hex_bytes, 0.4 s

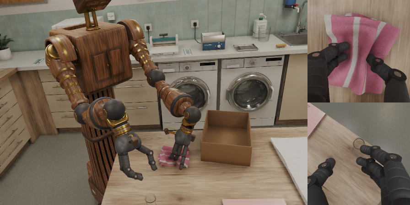R -101 611 652, 30 85 -43, -82 0 -58, 41, tips 0 -56 145, 23 12 147, 0 3 143, -23 11 147. L 36 807 981, -37 93 3, 9 0 100, 35, tips 0 23 146, 23 -26 148, 0 -29 148, -23 -103 128. Camera 827, -4 47 88, 100 9 0

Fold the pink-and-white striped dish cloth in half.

800800800800800800AEA8008008008008008008008008008008008008027FA7FE800800800FCA8007B27F28008467F98008867F5800800800
